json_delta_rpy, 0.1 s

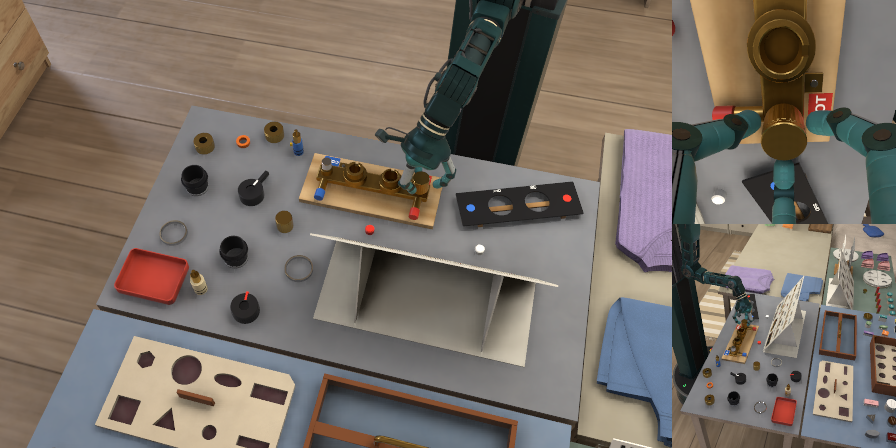R 343 -23 71, -1 0 -100, -93 36 1, 44, tips 0 -30 153, 26 15 152, -27 15 153. Base. Camera 1197 227 1321, -46 -25 -85, -43 90 -3

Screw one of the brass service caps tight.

{"arm": {"rotation": {"roll": 0.0, "pitch": -0.2, "yaw": 0.4}}}
